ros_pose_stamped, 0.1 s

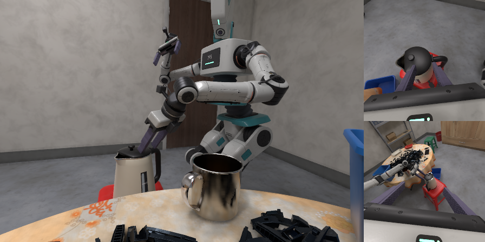R 395 -43 995, 36 72 -59, 65 -65 -39, 128. L 551 324 621, 31 -54 -79, -84 -55 4, 54. Camera 661 945 823, -35 -92 -17, -94 35 3
right_pose: {position: {x: 0.3949, y: -0.0432, z: 0.9955}, orientation: {x: -0.851, y: -0.264, z: -0.315, w: 0.326}}
right_gripper: {position: 0.1280}
left_pose: {position: {x: 0.5506, y: 0.3240, z: 0.6206}, orientation: {x: 0.835, y: -0.443, z: 0.277, w: 0.174}}
left_gripper: {position: 0.0541}

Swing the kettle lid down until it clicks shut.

right_pose: {position: {x: 0.3953, y: -0.0430, z: 0.9956}, orientation: {x: -0.852, y: -0.263, z: -0.315, w: 0.326}}
left_pose: {position: {x: 0.5457, y: 0.3242, z: 0.6267}, orientation: {x: 0.836, y: -0.442, z: 0.275, w: 0.175}}
left_gripper: {position: 0.0543}
